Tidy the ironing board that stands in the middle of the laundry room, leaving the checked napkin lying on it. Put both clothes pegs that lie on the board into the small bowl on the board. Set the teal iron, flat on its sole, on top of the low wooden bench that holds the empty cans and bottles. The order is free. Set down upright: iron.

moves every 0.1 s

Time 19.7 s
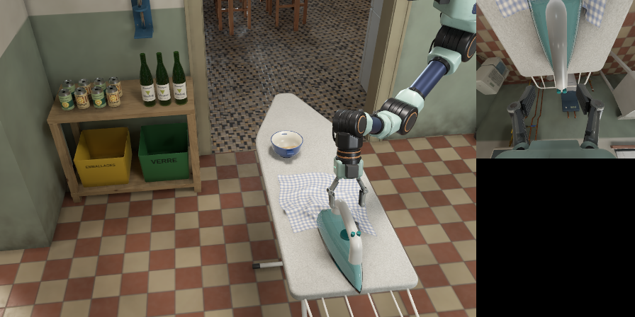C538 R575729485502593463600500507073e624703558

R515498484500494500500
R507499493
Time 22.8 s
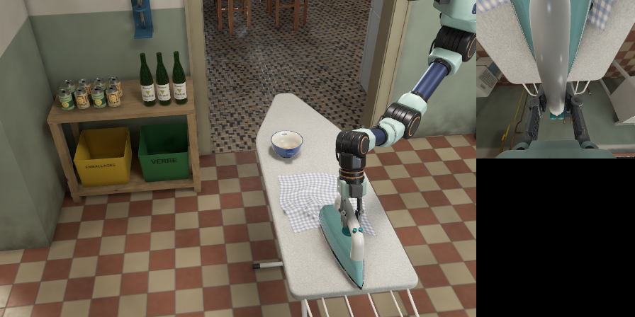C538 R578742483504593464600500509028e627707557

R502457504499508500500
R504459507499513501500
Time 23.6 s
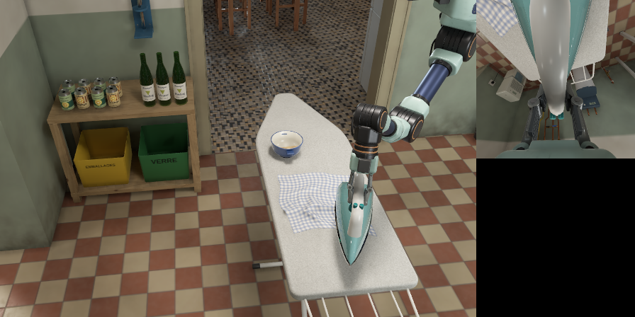C538 R581726488492593464597500477028e630710557

R501495501
R500496500499501500500
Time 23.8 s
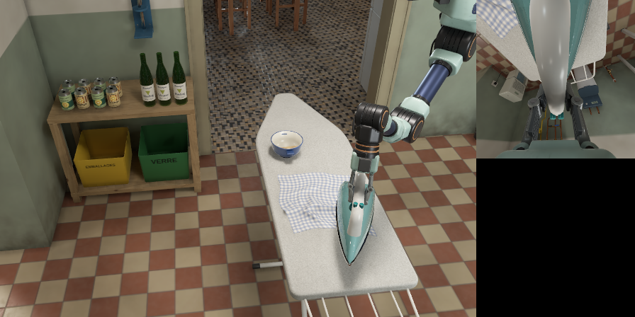C538 R582725488491593464597500474028e631711557

R499496500
hold
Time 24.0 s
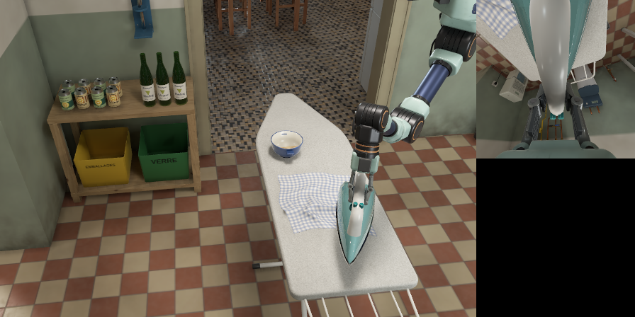C538 R582725488491593464596500473028e631711557

hold
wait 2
R499495499
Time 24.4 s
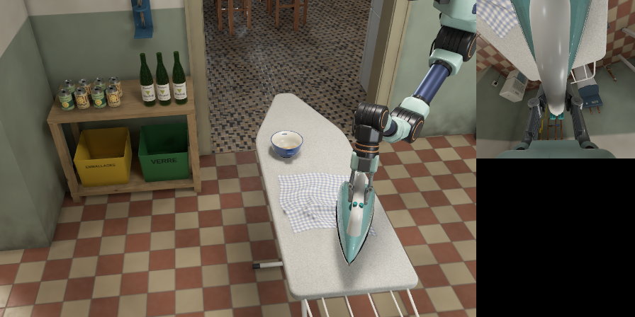C538 R582725488491593464596500473028e631711557

hold
hold
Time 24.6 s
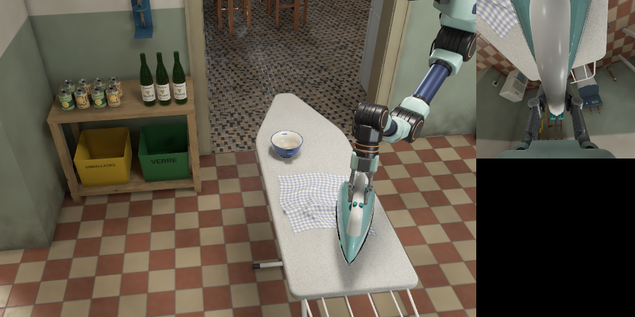C538 R581725488491593464596500473028e630711557

hold
hold
B502499498
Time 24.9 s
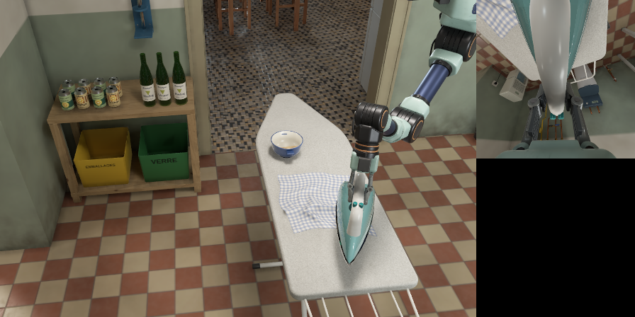C538 R581725488490593464596500473028e630711557

B506496496
B511493492
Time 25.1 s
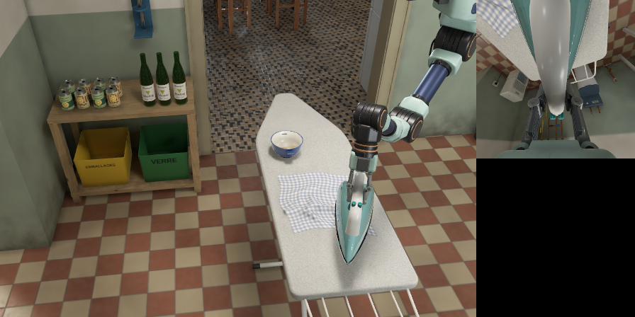C538 R580725488490593464596499473028e629711558

B516491489
B520488485
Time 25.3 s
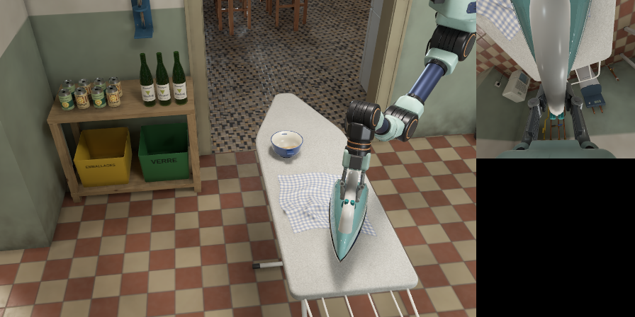C538 R576725490490593464596499472028e625711560

B524486483
B528483479
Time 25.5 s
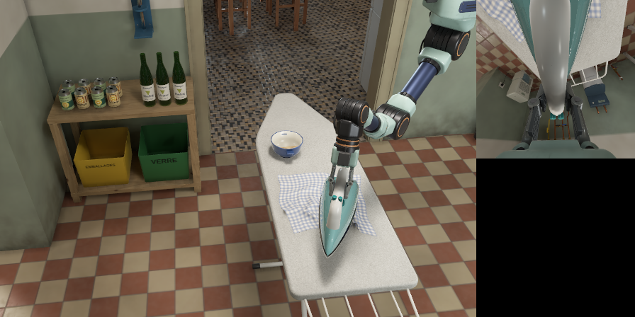C538 R567725496489593464595499469028e619711563

B532480476
B536478473
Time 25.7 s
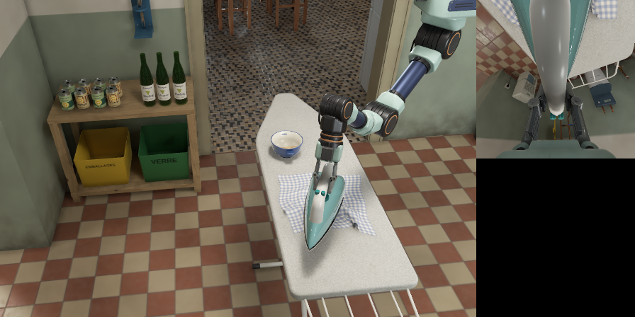C538 R559725500488593465594499467028e610711567

B540475471
B543473468
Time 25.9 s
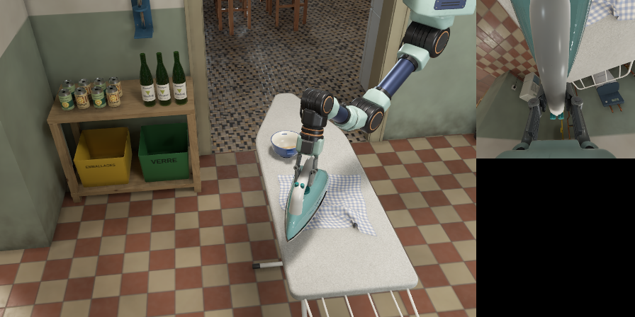C538 R546725508487593465593500463028e599711573

B547470465
B550468462
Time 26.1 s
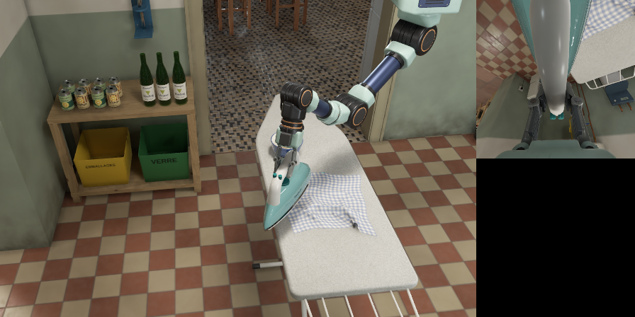C538 R527725521485593466591499458028e587711581

B553466460
B556464458
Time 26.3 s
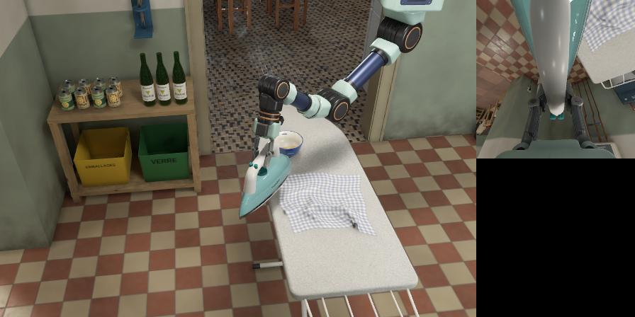C538 R510725534483593467588499453028e573711591

B557464458
B560462456
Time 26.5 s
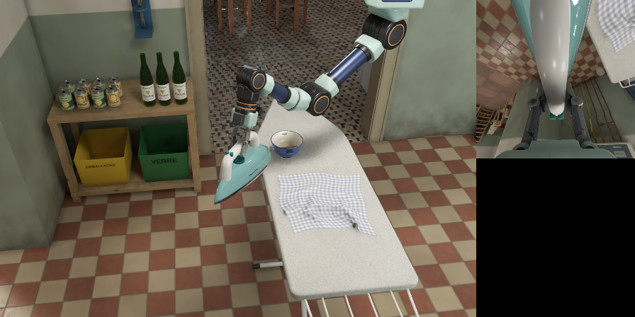C538 R493725549481593468585499448028e559711602

B563460453
B563459453
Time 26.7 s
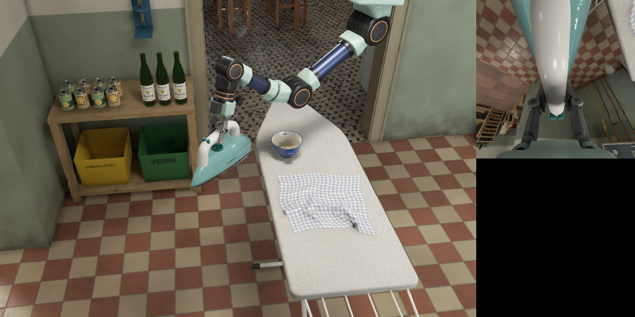C538 R475725567479593469582500442028e544711616

B565457451
B565458451
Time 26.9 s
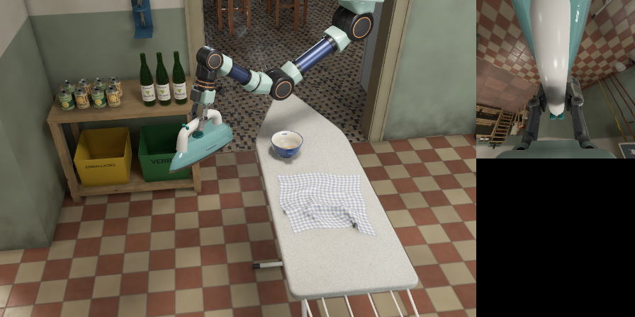C538 R457725587477593471577500437028e530711631

B567457450
B567456449
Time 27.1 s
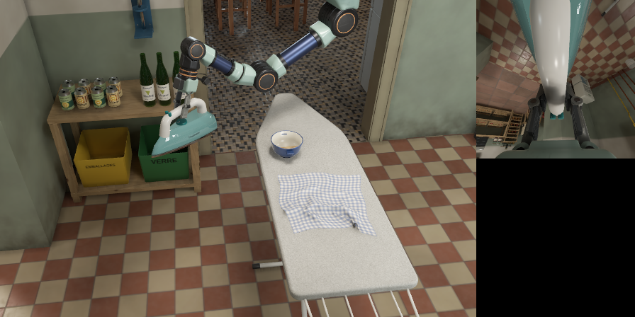C538 R445725603475593472574499433028e516711647

B566457450
B567456450
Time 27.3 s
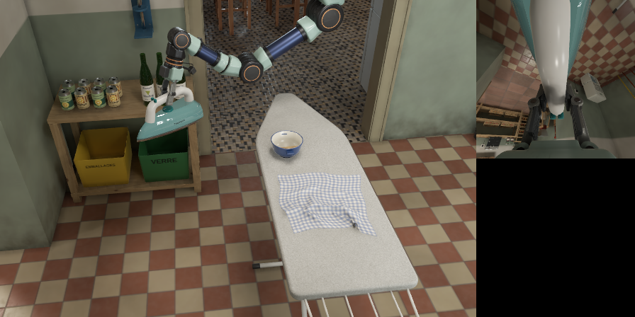C538 R426725632473593474568499426028e504711665

B567457450
B567457450
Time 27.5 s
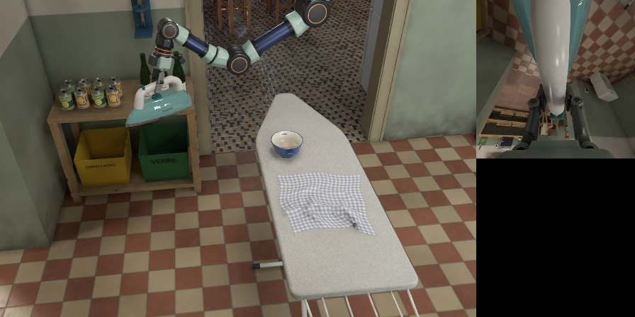C538 R412725655471593476562499422028e493711683

B566458450
B562459453
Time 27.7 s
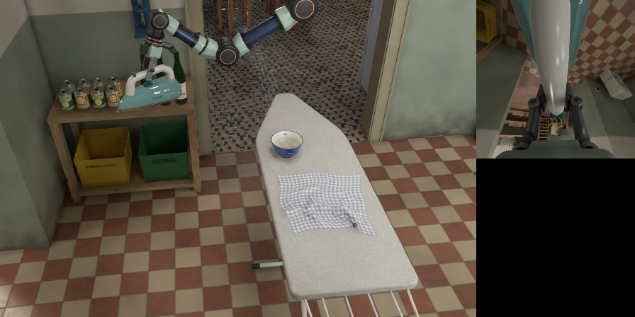C538 R400725680469593479556500417028e483711702

B561460454
B560461456
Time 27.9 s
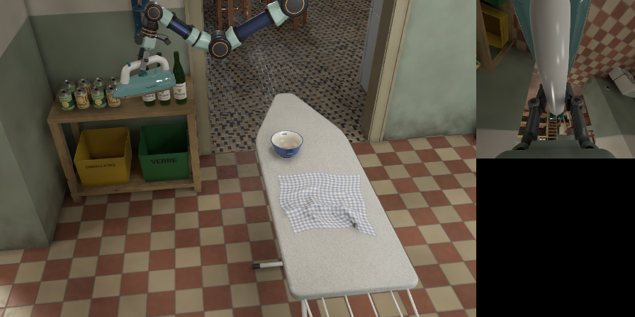C538 R392725704468593481551499414028e475711720

B558464457
B556465458
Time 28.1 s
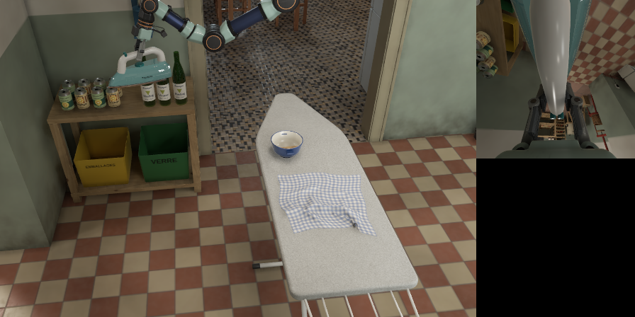C538 R386725721467593482547499412028e469711737

B553466460
B550468463
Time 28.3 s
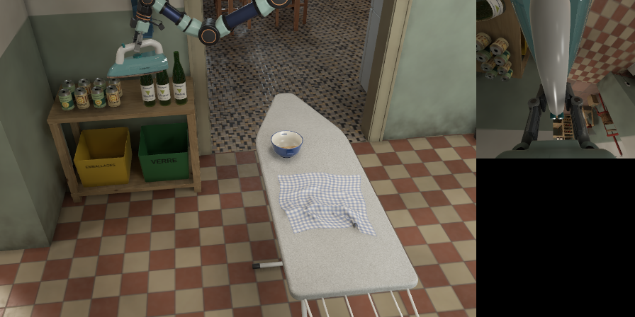C538 R379725748466593485540500408028e464711754

B546471466
B544473467
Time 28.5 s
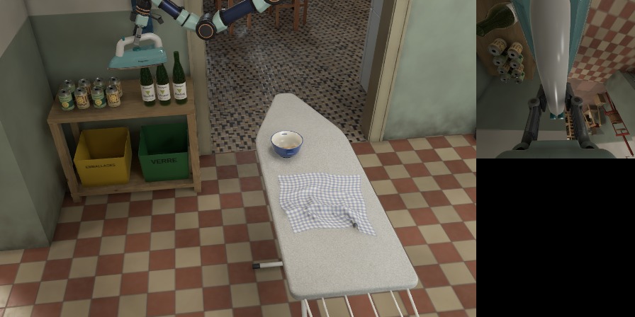C538 R376725766465593486536499407028e461711768

B540475470
B535478474
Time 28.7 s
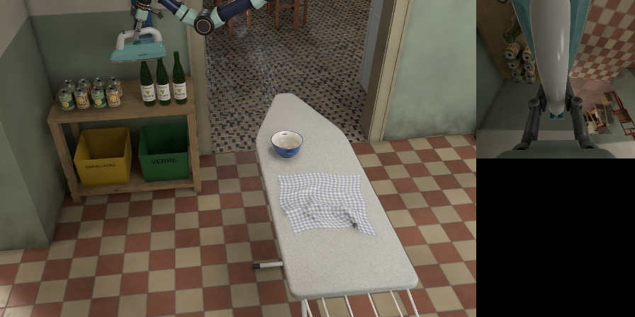C538 R373725780465593488532500405028e458711781

B532480476
B529482479
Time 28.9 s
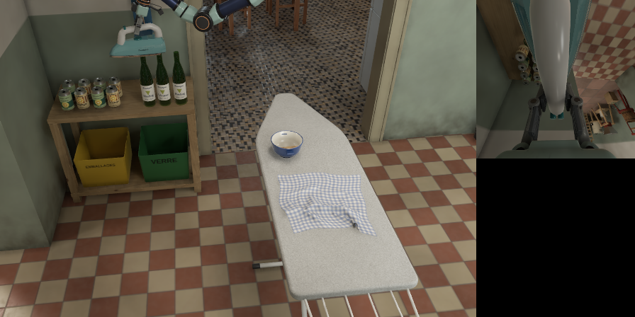C538 R372725793464593489529499404028e457711791

B524485482
B519488486
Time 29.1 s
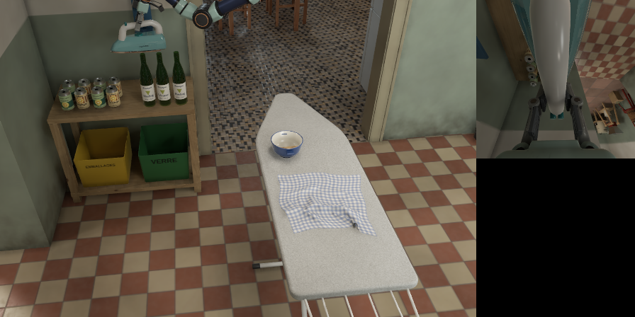C538 R371725805464593490526500403028e456711799

B515491489
B510494493
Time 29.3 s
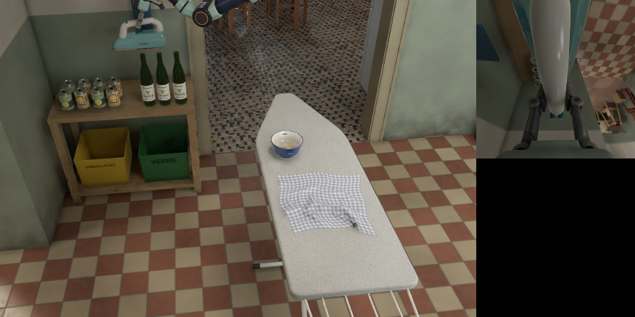C538 R371725813464593491524500403028e455711804

B506497496
hold
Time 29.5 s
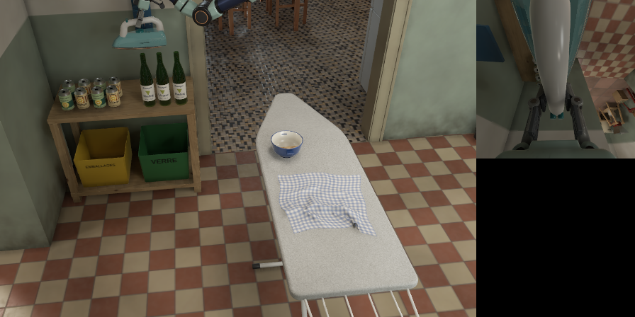C538 R371725816464593491523500403028e455711806

hold
hold
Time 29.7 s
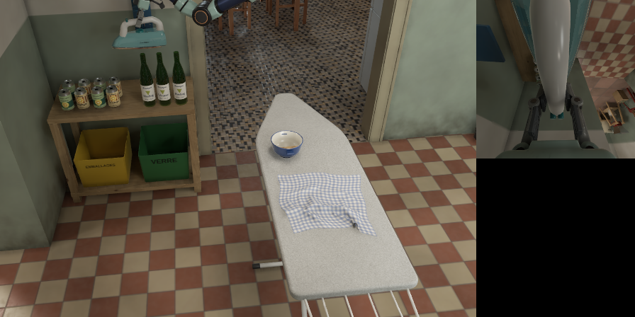C538 R371725816464593491523500403028e455711807

hold
hold
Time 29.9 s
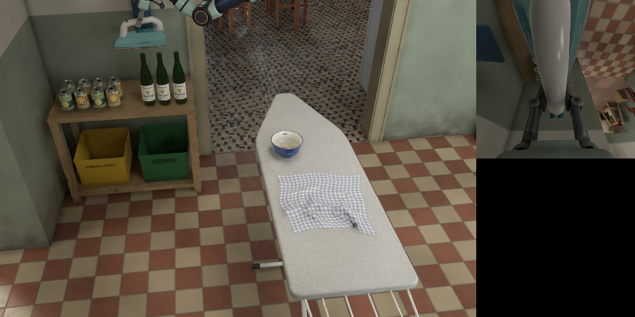C538 R371725816464593491523500403028e455711806

R503495512
R508494525500499501500
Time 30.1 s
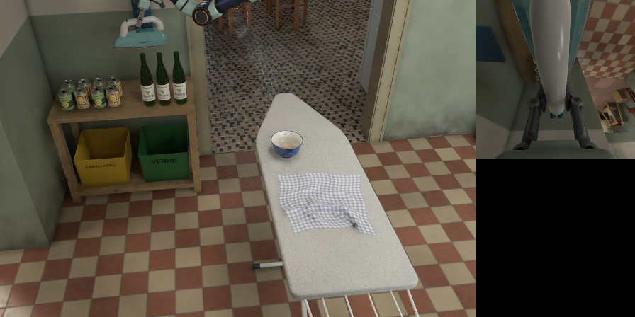C538 R371725818464593490524499403028e455711807

R515496537500498501500
R522500540500498501500
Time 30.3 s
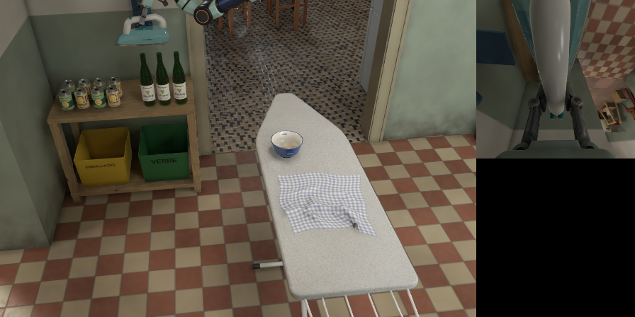C538 R375725826463592489526499403028e457712811

R528508538500498501500
R531516531501498501500
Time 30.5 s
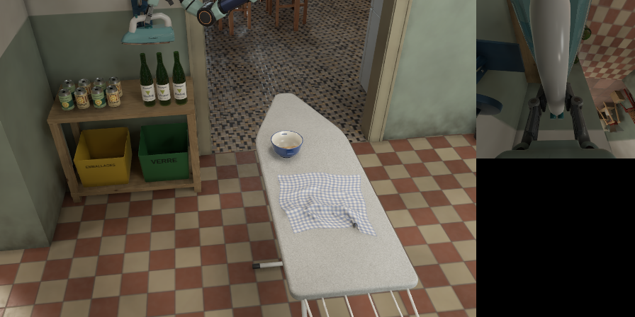C538 R381727833462592489527500404028e461715816

R532524523500498500500
R531530519500499500500
